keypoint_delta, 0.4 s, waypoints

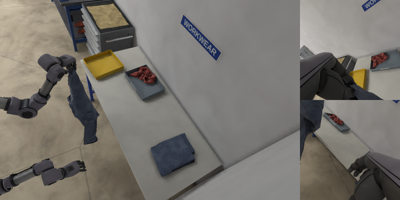R -287 1309 316, 4 100 3, 72 -5 69, 83, tips 15 -2 124, 25 96 126, 5 96 125, -15 95 122, -38 95 107. L -341 919 827, 9 98 19, -38 21 -90, 0, tips 13 -40 124, 21 -50 125, 5 -51 127, -11 -47 122, -28 -48 109. Base. Camera 2415, 13 81 57, 99 -16 0

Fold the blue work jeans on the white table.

R500500500497500498504499504t500500500i500500500m500500500r500500500l500500500 L502483495502500503504499502t507465481i498522489m500512493r499499500l500499501 B500500500
